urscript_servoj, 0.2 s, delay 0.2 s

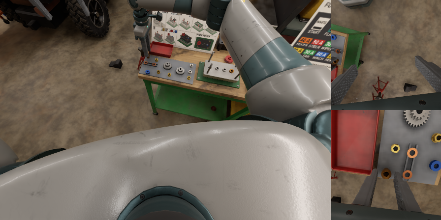R joints 87 9 -94 68 89 -84 -7, 701 -1 44, 0 0 -100, -91 41 0, 36. L joints 107 39 -88 85 -78 103 -133, 657 269 294, 0 0 -100, 0 100 0, 128. Torso joints 678. Head -10 69. Camera 112 -8 551, 35 -6 -93, -17 -98 0
servoj([1.5118, 0.1574, -1.6451, 1.1906, 1.5468, -1.4684, -0.1163]) # right
rq_move(183) # right
servoj([1.8683, 0.6858, -1.5433, 1.4835, -1.3588, 1.8027, -2.3156]) # left
rq_move(0) # left
set_torso([0.678])
set_head([-0.1757, 1.2012])

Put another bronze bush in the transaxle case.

servoj([1.4926, 0.1527, -1.6498, 1.1841, 1.5321, -1.4542, -0.1167]) # right
